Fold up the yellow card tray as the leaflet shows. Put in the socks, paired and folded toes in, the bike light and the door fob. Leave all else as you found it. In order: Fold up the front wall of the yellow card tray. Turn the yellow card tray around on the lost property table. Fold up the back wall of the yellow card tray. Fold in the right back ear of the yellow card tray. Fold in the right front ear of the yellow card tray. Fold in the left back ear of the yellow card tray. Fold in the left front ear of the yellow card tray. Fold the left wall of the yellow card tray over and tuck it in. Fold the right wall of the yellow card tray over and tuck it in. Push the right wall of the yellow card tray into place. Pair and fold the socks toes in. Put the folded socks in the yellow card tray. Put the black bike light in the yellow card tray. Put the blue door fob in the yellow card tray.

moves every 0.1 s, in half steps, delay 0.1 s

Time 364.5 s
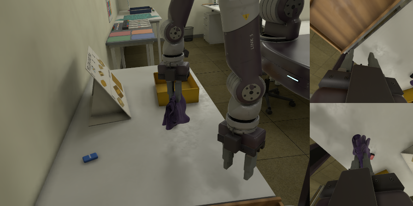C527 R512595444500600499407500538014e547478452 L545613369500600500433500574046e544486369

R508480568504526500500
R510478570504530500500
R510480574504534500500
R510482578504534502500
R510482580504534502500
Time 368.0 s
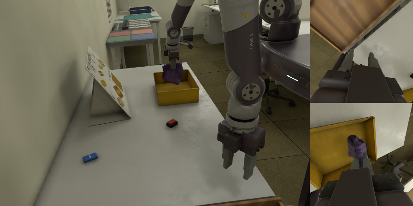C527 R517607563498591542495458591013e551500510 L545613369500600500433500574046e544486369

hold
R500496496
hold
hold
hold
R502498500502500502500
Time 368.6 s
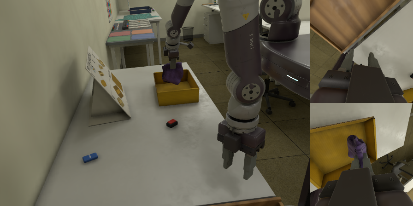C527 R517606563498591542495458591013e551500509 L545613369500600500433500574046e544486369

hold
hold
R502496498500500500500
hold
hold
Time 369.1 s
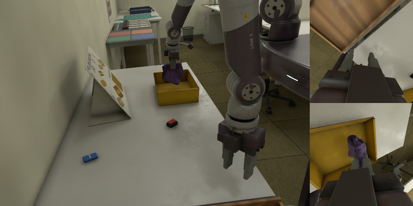C527 R517607563497591542495458590013e551500509 L545613369500600500433500574046e544486369

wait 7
R502498508
R502500518502500500500
R501504522504500502500
R499506524
R499508524504500502500
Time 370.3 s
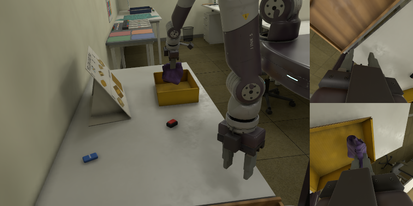C527 R517608567497590543495456590013e551503512 L545613369500600500433500574046e544486369

R501510524506500500500
R501516524506500500500
R501522520
R502522504504500502500
R502516486
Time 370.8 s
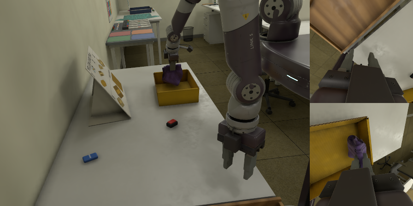C527 R517614572496588547495453588013e551509514 L545613369500600500433501574046e544486369

R505510468
R505508456500500500500
R507506452
R507504454498500500500
R507502456
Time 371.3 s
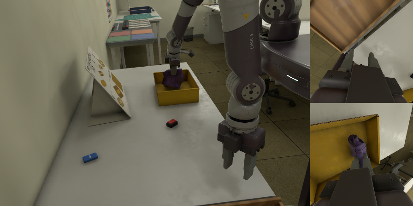C527 R518616563496588547495453588013e551509509 L545613369500600500433501574046e544486369

R505502458498500500500
R503504456496500500500
R505504454
R505504454496500500500
R507506456494500500500
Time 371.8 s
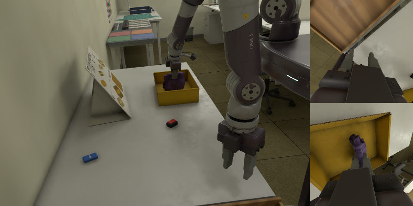C527 R518617551496590544494456589013e550507503 L545613369500600500433501574046e544486369

R505512456492502500500
R505516458490500500500
R507520460488500498500
R505520464488500498500
R505522470486500500500
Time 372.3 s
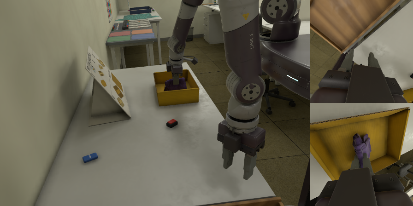C527 R519622541498593536494464593013e548508501 L545613369500600500433500574046e544486369

R503522474486500502500
R505520476486500500500
R505518478486500500500
R502518482486500500500
R502520484488500500500
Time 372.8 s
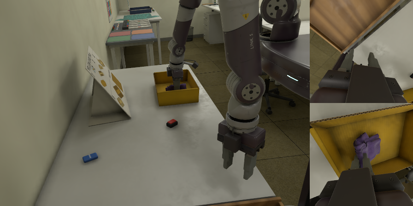C527 R519628535498597524494476597013e545509504 L545613369500600500433500574046e544486369

R502520488488500500500
R502518490488500500500
R502516492490500500500
R504512494492500500500
R504506496
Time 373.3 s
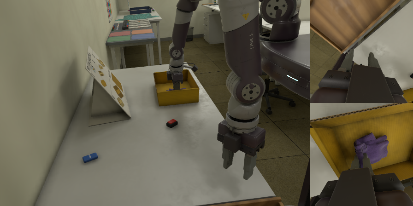C527 R519633534498599515493485599013e542512508 L545613369500600500433500574046e544486369

hold
hold
hold
R502498498498502500500
R502498496498502500515
R504498494498502498509
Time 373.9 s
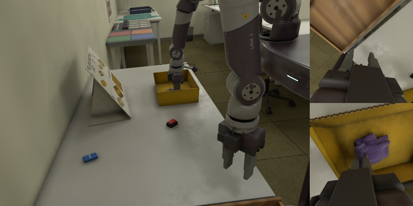C527 R519633533498599514494486599013e542512509 L545613369500600500433500574046e544486369

R504496492494500498506
R504494492492500498500
R502490492490500500505
R502482494490500500500
R502472496492500500500
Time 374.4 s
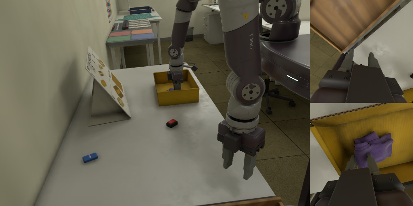C527 R519632532499600508494492600035e542510510 L545613369500600500433500574046e544486369

R502460496492500500500
R500448498494500500500
R500438494494498500500
R498436492
R500456494496498498500
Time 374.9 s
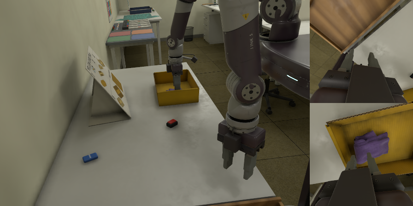C527 R519620531499600502493498600035e546499509 L545613369500600500433501574046e544486369

hold
hold
hold
R498490482500496500505
R497480462500490502500
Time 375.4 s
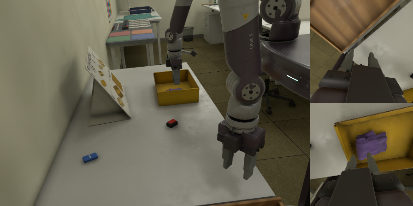C527 R519616530500600501492499600040e546498508 L545613369500600500433501574046e544486369

R495478446500486502500
R496482438500484500500
R494490430500480500500
R492496424498478500506
R490502420498478500500
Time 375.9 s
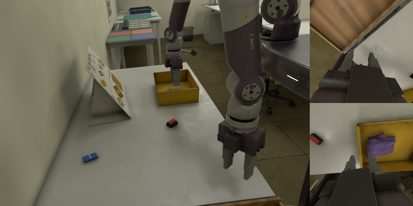C527 R516613513500600501476499597046e543492498 L545613369500600500433501574046e544486369

R492508418500476500503
R490510416500474500500
R488510414498474500503e471502447 Le502500500
R488514414498476500500
R488518414498478500503
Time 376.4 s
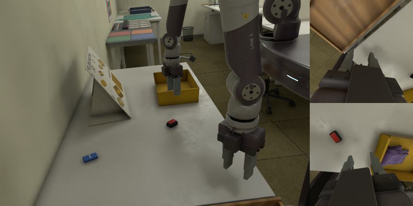C527 R513615494500600501457499590052e536493484 L545613369500600500433500574046e544486369

R488524420500480500500
R490530428500480500500
R494534440498484502500
R495536450498488502500
R499538462
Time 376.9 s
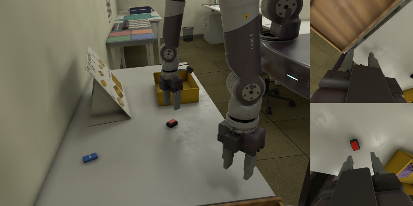C527 R510623475500600501442499582055e530500471 L545613369500600500433500574046e544486369

R499538472500498500504
R500524486
R500506496498500502497
R502498500
hold
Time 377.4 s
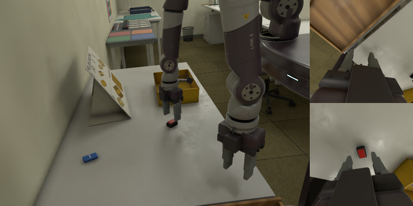C527 R509629470500600500441500581056e528505469 L545613369500600500433500574046e544486369

hold
hold
R500508500500496500497
R500520500500494500492
R502528500500492498500
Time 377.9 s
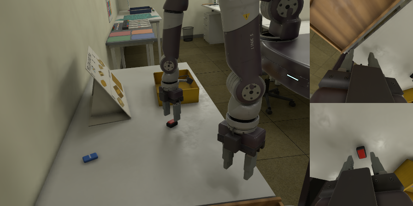C527 R509632470500600500439500579048e528507469 L545613369500600500433500574046e544486369

R502532500500492500496
R502530502
R502524502
R502512500
hold
